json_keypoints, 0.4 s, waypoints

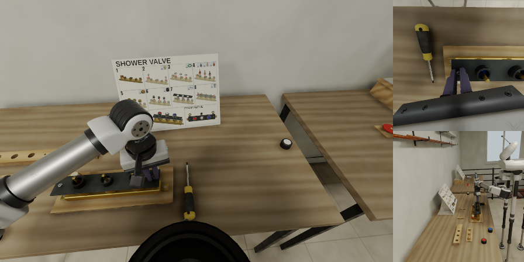R 508 96 101, 0 0 -100, -22 97 0, 9. Base. Head -6 47. Camera 249 -8 557, 68 -7 -73, -10 -100 0
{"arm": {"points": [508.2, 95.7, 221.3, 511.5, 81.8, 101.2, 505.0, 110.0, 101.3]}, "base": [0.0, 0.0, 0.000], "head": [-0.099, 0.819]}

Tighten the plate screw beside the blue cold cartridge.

{"arm": {"points": [508.0, 95.9, 221.2, 505.2, 86.4, 101.2, 511.0, 105.7, 101.2]}, "base": [0.0, 0.1, 0.000]}
